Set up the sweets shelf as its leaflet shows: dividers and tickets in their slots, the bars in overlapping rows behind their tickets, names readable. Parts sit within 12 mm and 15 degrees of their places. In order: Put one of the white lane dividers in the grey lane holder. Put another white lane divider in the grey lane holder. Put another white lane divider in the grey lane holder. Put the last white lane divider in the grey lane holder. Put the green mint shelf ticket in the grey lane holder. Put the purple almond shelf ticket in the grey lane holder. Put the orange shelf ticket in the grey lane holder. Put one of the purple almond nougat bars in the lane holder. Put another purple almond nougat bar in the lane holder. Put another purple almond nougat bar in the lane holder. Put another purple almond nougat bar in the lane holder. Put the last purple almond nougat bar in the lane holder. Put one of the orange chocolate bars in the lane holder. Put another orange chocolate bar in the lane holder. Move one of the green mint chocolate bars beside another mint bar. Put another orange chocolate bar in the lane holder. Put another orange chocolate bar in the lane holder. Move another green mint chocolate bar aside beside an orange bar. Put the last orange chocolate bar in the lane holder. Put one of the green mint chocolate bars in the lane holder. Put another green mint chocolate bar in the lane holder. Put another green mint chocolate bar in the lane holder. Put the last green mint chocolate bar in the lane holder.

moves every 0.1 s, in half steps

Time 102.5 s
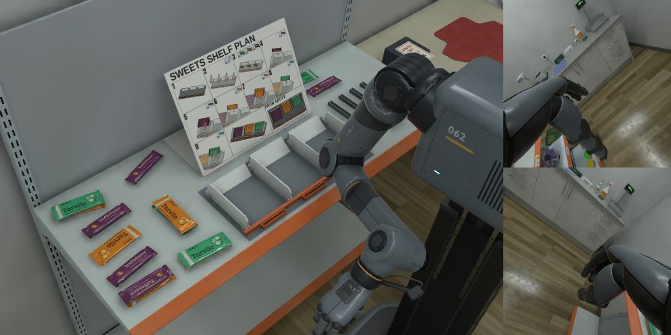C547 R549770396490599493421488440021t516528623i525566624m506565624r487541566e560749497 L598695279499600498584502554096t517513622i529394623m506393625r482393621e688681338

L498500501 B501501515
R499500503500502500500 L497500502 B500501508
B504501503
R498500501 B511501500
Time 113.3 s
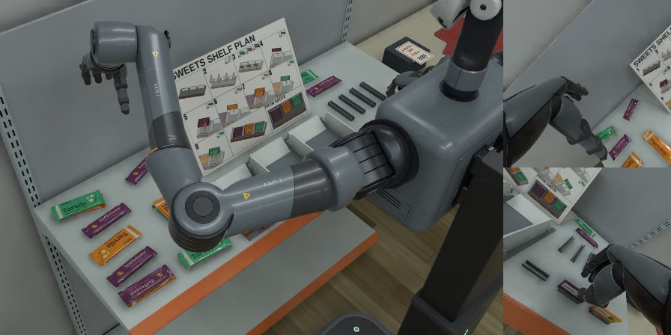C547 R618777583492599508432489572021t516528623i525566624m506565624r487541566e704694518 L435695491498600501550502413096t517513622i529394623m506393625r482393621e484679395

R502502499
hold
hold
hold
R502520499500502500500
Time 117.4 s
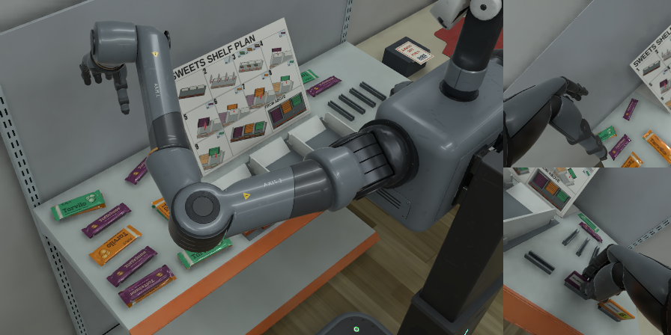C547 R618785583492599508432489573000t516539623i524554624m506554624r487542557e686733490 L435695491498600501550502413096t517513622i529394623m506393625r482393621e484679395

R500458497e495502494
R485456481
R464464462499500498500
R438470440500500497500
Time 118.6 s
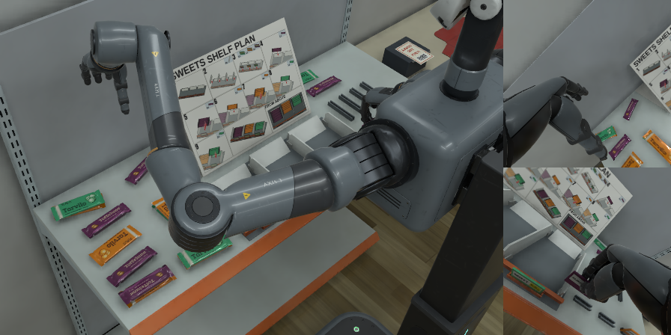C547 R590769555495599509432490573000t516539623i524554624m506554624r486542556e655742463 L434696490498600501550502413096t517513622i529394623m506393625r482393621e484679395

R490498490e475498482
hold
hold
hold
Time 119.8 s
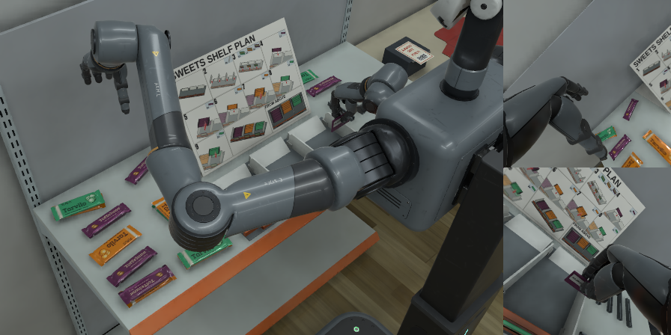C547 R568768559496600509432491573000t516539622i524554624m506554624r486542556e651750484 L435695491497600501550502413096t517513622i529394623m506393625r482393621e484679394

R378494460503500497500e475514618
R388498441503500497500e459508595
R398502431503500497500e446504573
R413504411e446500554
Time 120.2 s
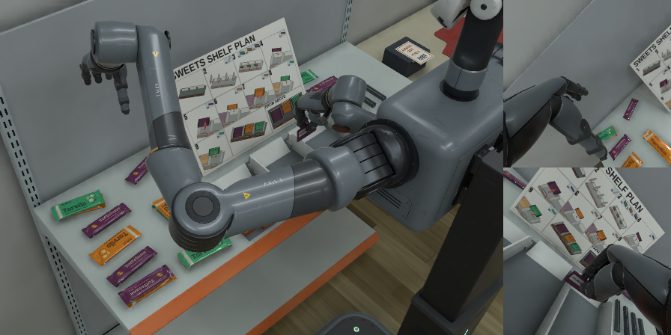C547 R544768545499599512432491573000t516539622i524554624m506554624r486542556e642753505 L435695491497600501550502413096t517513622i529394623m506393625r482393621e484679394

R427504391502498499500e449496542
R443504379e449494536
R455504374499498498500e445492534
R460502375499500498500e437496505
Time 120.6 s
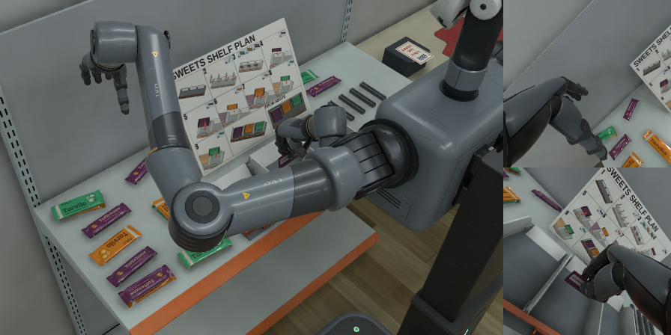C547 R532769519501599513431491572000t516539623i524554624m506554624r486542556e631751514 L435695491497600501550502413096t517513622i529394623m506393625r482393621e484679395

R460498375500500497500e432500467
R459498373e433500446
R463502378e436492456
R468518400499498498500e442486485
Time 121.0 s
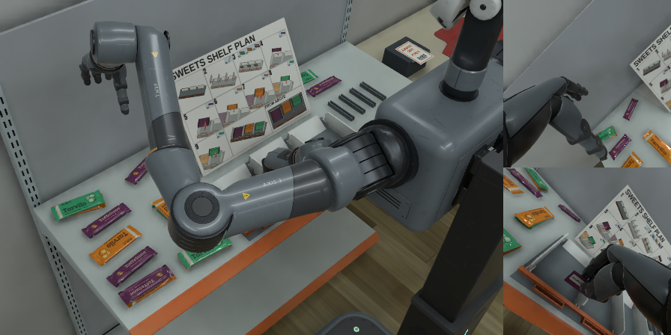C547 R524770496502599514431491572000t516539623i524554624m506554624r486542556e616751506 L434695490498600501550502413096t517513622i529394623m506393625r482393621e484679395

R475534428e451484506
R487544464499500498500e470488520
R497542490e487492526
R500528500e498496520
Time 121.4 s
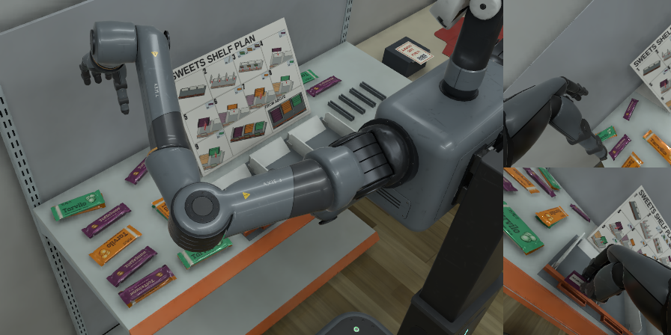C547 R521778486503599514431492572000t516539622i524554624m506554624r486542556e609748509 L434695491498600501550502413096t517513622i529394623m506393625r482393621e484679394

hold
hold
hold
R507504502500498503500
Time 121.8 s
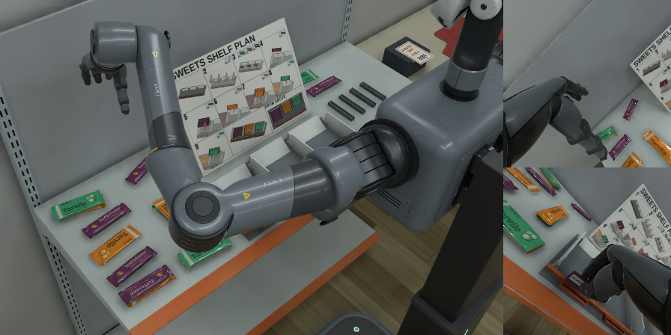C547 R521779486503599514431492572000t516539622i524554624m506554624r486542556e609748510 L435695490498600501550502413096t517513622i529394623m506393625r482393621e484679394

R514510504501494507500
R513508503
hold
hold
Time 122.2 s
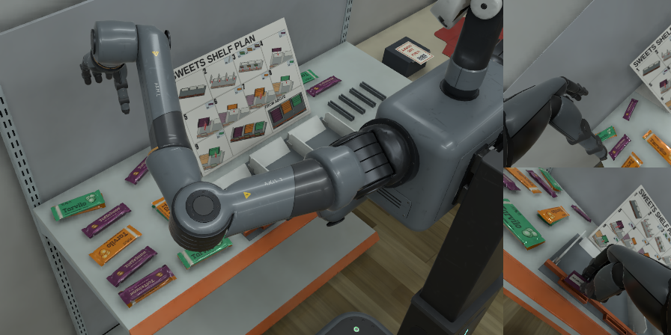C547 R523780486499599514429489570000t516539622i524554624m506554624r486542556e612749512 L435695491498600501550502413096t517513622i529394623m506393625r482393621e484679394

hold
hold
hold
R501500502
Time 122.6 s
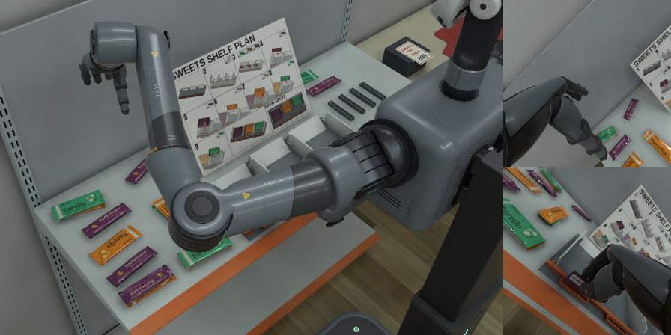C547 R523781486499599514429490570000t516539622i524554624m506554624r486542556e612749512 L434695491498600501550502413096t517513622i529394623m506393625r482393621e484679394

hold
R501504502500500503500
R500508500
R500510500
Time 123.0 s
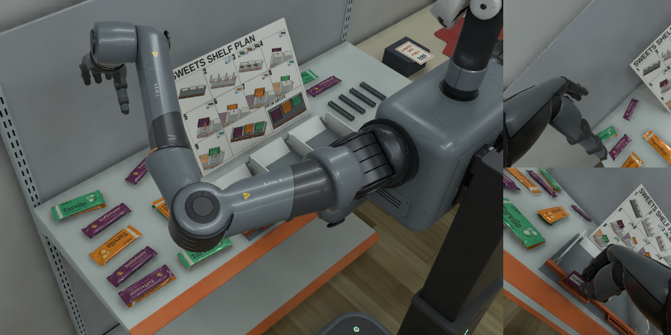C547 R523782486498599514430489570000t516539622i524554624m506554624r486542556e613749512 L435695491498600501550502413096t517513622i529394623m506393625r482393621e484679394

R499506498
R499504498498500501500
R500506500495500504500
R504508502495500507500
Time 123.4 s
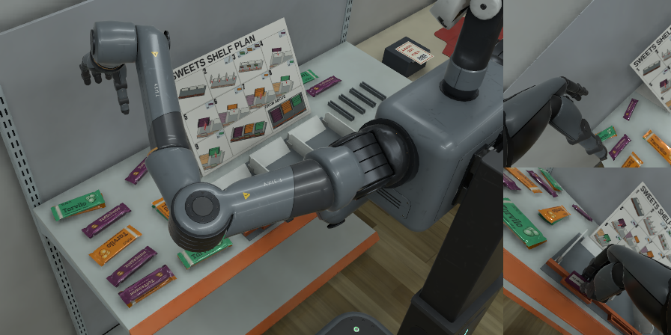C547 R523783486496599512430489570000t516539622i524554624m506553624r486542556e613749512 L435695491498600501550502413096t517513622i529394623m506393625r482393621e484679394

R505508503493500508500
R504510505492500509500
R504510505492500509500t504521491i499487495
hold
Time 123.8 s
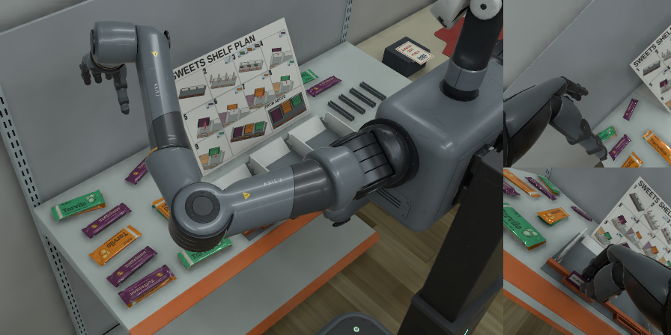C547 R523785487490599507430488571000t517539623i524554624m506553624r486542556e618750514 L435695491498600501550502413096t517513622i529394623m506393625r482393621e484679394

R501502502
hold
hold
R500498500t503515495i499491497m500493497
Rt501503499i500498499m500498499
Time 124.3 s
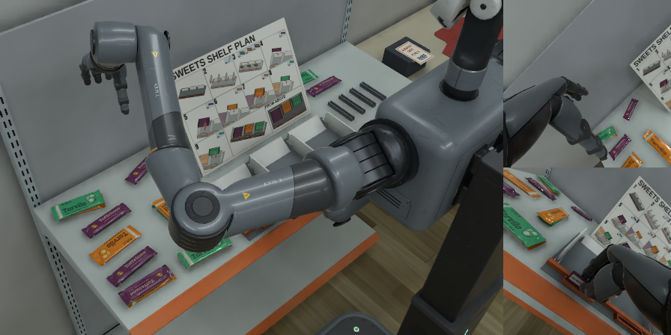C547 R523785487490599507430488571000t517538623i524554625m506553624r486542556e618750514 L435695491498600501550502413096t517513622i529394623m506393625r482393621e484679394

R500498500t500499500i500501500m500501500
Rt500499500i500502500m500502500
Rt500499500i500502500m500502500
Rt500498500i500502500m500502500
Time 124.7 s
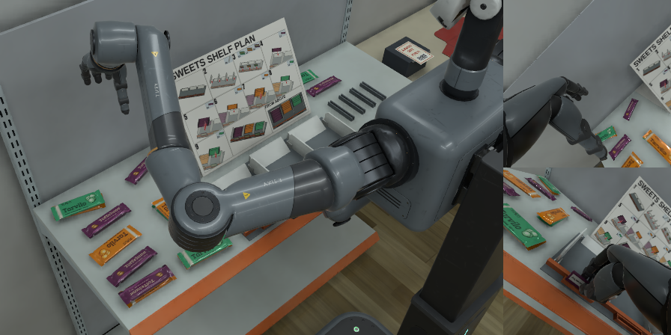C547 R523785487490599507430488571004t517536623i524557625m506556624r486542556e618750514 L435695491498600501550502413096t517513622i529394623m506393625r482393621e484679394

Rt500493500i501508500m500507500r500499503
Rt500492500i501508500m500509500r500499505
Rr500500506
Ri500503500r500499506
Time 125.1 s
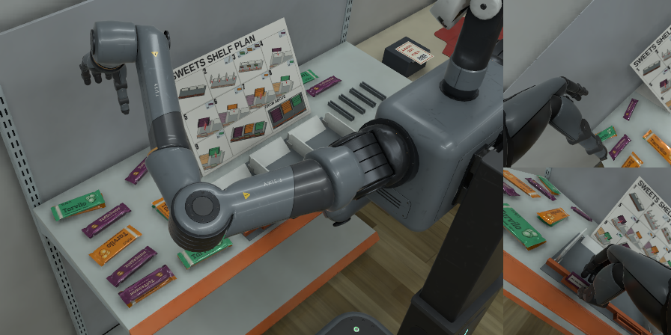C547 R523785487490599507430488571019t517529623i525565625m506564624r487542562e618750514 L435695491498600501550502413096t517513622i529394623m506393625r482393621e484679394

Rr500499505
R500494500
R503472500r500500502
R505454503r500500501
